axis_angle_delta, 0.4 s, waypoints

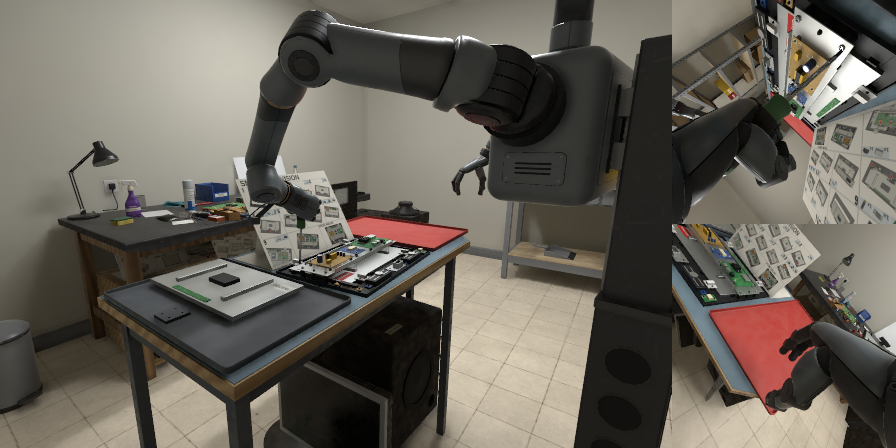R 469 -516 184, 0 0 -100, 84 54 0, 63, tips 16 7 123, 27 86 125, 6 86 125, -16 86 121. L 636 154 182, 74 -63 -21, 66 65 39, 0, tips 23 -35 94, 25 -42 69, 6 -41 67, -13 -40 61. Base. Camera -164 803 370, 70 -68 -22, -70 -72 -1

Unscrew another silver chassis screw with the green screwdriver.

right position: 0.0 0.0 0.0; gripper: 6.2; thumb: 0.0 0.1 0.0; index: 0.0 -0.1 0.0; middle: 0.0 0.1 0.0; ring: 0.0 0.0 0.0
left position: -1.7 -1.1 -0.1; rotation: 0.02 0.02 -1.00 17.8; thumb: 0.0 -0.1 0.0; index: 0.0 0.1 -0.2; middle: 0.0 0.1 -0.3; ring: 0.0 0.2 -0.3
base: 0.0 0.0 0.0
